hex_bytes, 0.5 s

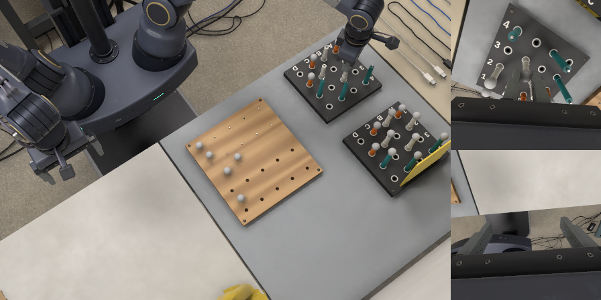R -381 1003 411, 0 100 0, -83 0 -56, 110. L 278 1164 758, 0 100 0, -50 0 -86, 18. Base. Camera 2063, -4 92 40, 100 5 0

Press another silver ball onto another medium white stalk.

8008008008008008000007F580885E7F3805800B5D800800800
